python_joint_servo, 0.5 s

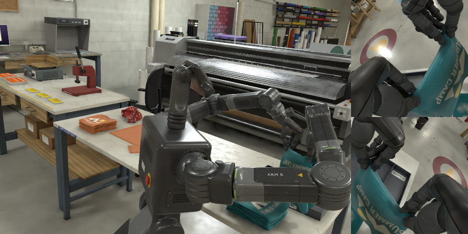R joints 103 34 -76 95 83 -76 34, 525 -71 301, -4 6 -100, 87 49 0, 1, tips 9 36 125, 21 50 125, 4 54 127, -13 47 122, -27 49 110. L joints 100 32 -74 96 80 -76 36, 524 51 285, -3 -6 -100, -87 50 0, 1, tips 19 -38 125, 21 -54 127, 3 -52 125, -13 -47 121, -28 -49 109. Torso joints 281. Base. Camera -295 -938 778, 29 90 -31, 96 -29 6
right.servo_j([1.795, 0.596, -1.318, 1.653, 1.448, -1.331, 0.600])
right.gripper.move(0.001)
right.move_thumb(0.009, 0.036, 0.125)
right.move_index(0.021, 0.050, 0.125)
right.move_middle(0.004, 0.054, 0.127)
right.move_ring(-0.013, 0.047, 0.122)
right.move_little(-0.027, 0.049, 0.110)
left.servo_j([1.743, 0.564, -1.300, 1.671, 1.391, -1.321, 0.630])
left.gripper.move(0.001)
left.move_thumb(0.019, -0.038, 0.125)
left.move_index(0.021, -0.054, 0.127)
left.move_middle(0.003, -0.052, 0.125)
left.move_ring(-0.013, -0.047, 0.121)
left.move_little(-0.028, -0.049, 0.109)
torso.move(0.281)
base.move(0.000, 0.000, 0.000)

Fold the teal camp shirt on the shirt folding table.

right.servo_j([1.795, 0.594, -1.319, 1.651, 1.448, -1.333, 0.600])
right.gripper.move(0.000)
right.move_thumb(0.019, 0.068, 0.111)
right.move_index(0.019, 0.033, 0.118)
right.move_middle(0.005, 0.043, 0.121)
right.move_ring(-0.012, 0.048, 0.122)
right.move_little(-0.028, 0.050, 0.110)
left.servo_j([1.742, 0.566, -1.299, 1.670, 1.392, -1.320, 0.628])
left.gripper.move(0.000)
left.move_thumb(0.018, -0.067, 0.111)
left.move_index(0.019, -0.033, 0.117)
left.move_middle(0.004, -0.045, 0.121)
base.move(-0.004, -0.007, -0.065)
